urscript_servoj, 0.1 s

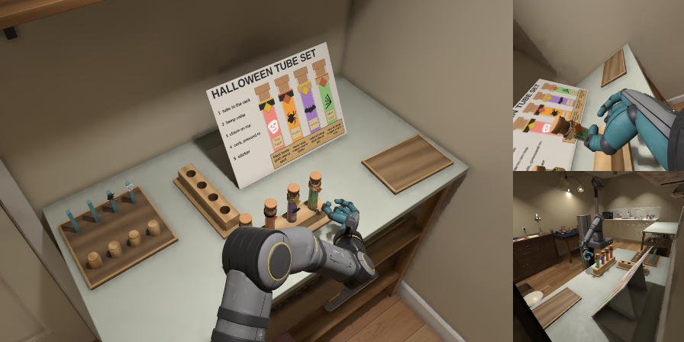R joints 43 55 -36 100 -38 -65 149, 362 -498 131, 100 -1 -6, -3 -93 -37, 10, tips 15 23 90, 15 56 92, 5 36 62. Torso joints 597. Base. Camera -68 28 960, 55 -39 -74, -58 -82 0
servoj([0.7551, 0.9522, -0.6366, 1.7531, -0.6682, -1.1282, 2.5931])
rq_move(224)
set_thumb([0.015, 0.023, 0.090])
set_index([0.015, 0.056, 0.092])
set_middle([0.005, 0.036, 0.062])
set_torso([0.597])
set_base([0.000, 0.000, 0.0000])

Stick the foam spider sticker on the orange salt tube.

servoj([0.7467, 0.9076, -0.6545, 1.7888, -0.6962, -1.1308, 2.6030])
rq_move(216)
set_thumb([0.015, 0.020, 0.090])
set_index([0.015, 0.059, 0.092])
set_base([0.000, 0.000, -0.0001])
